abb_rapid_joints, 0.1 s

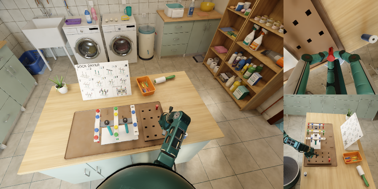R joints 24 17 86 37 -86 115, 495 -113 955, 1 0 -100, -73 -69 -1, 18, tips 0 -17 152, 15 9 152, -15 9 152. Torso joints 843. Base. Head 5 49. Camera 108 6 1735, 66 5 -75, 8 -100 0
MoveAbsJ [24.1,17.1,85.8,36.8,-85.8,115.4], vmax, fine, tool0;
g_MoveTo 18.1;
Set_thumb [0.0,-16.6,152.5];
Set_index [15.4,8.9,152.4];
Set_middle [-15.2,8.8,152.4];
Set_torso [842.5];
Set_base [0.0,0.0,0.0];
Set_head [4.6,48.9];

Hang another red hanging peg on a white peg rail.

MoveAbsJ [22.8,17.1,94.3,35.7,-90.9,122.8], vmax, fine, tool0;
g_MoveTo 1.0;
Set_thumb [0.0,-1.5,144.5];
Set_index [-3.6,-1.6,140.5];
Set_middle [3.3,-1.7,140.4];
Set_base [0.2,0.0,0.0];
